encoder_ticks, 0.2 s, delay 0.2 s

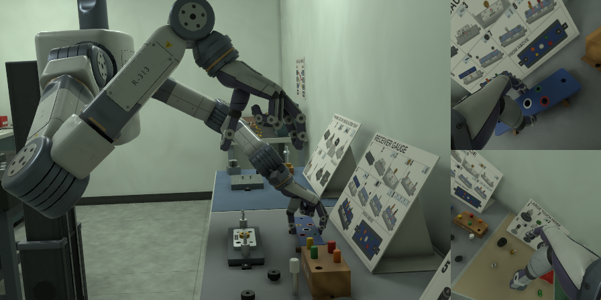R joints 6 60 29 123 65 -99 15, 433 -442 354, 0 0 -100, 100 0 0, 96, tips 15 -12 123, 23 106 124, 6 106 125, -10 40 66, -21 39 59. L joints 60 22 -94 88 23 -67 84, 570 39 36, 0 0 -100, -100 -1 0, 52, tips 15 -14 124, 24 -81 125, 7 -81 125, -10 -40 59, -21 -40 53. Torso joints 839. Base. Camera 394 -1227 475, -3 99 -16, 100 2 -5
2117,2727,2377,3444,2791,921,2222,96,15,-12,123,23,106,124,6,106,125,-10,40,66,-21,39,59,2725,2302,981,3051,2313,1290,3004,52,15,-14,124,24,-81,125,7,-81,125,-10,-40,59,-21,-40,53,839,0,0,2048

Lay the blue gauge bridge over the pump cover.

2118,2728,2380,3445,2793,919,2223,96,15,-12,123,23,106,124,5,106,125,-10,40,66,-21,39,60,2787,2336,1006,3178,2371,1189,3002,37,18,-50,114,23,-62,122,6,-62,120,-11,-42,57,-21,-41,52,838,0,0,2048
